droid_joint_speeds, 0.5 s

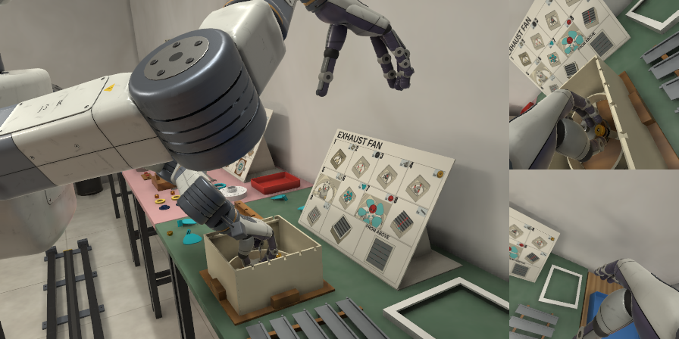R joints 101 29 -66 86 -114 98 -129, 622 -122 1261, 0 0 -100, 100 0 0, 96, tips 15 -12 123, 21 106 124, 4 106 125, -13 107 122, -28 104 102. L joints 53 24 -83 113 16 -111 97, 472 82 867, 2 14 -99, -92 -38 -7, 22, tips 15 -28 125, 24 -65 125, 6 -65 125, -10 -40 66, -22 -40 59. Torso joints 730. Base. Camera 353 -763 1346, 14 95 -29, 98 -17 -8

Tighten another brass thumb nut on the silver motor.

[0.00, 0.00, 0.00, 0.00, 0.00, 0.00, 0.00, 0.00, 0.000, 0.000, 0.000, 0.000, 0.000, 0.000, 0.000, 0.000, 0.000, 0.000, 0.000, 0.000, 0.000, 0.000, 0.000, 0.00, 0.00, 0.00, 0.00, 0.00, 0.00, 0.00, 0.90, 0.000, -0.007, -0.002, -0.001, 0.015, 0.000, 0.000, 0.015, 0.000, 0.000, 0.000, 0.000, 0.000, 0.000, 0.000, 0.000, 0.000, 0.000, 0.000]
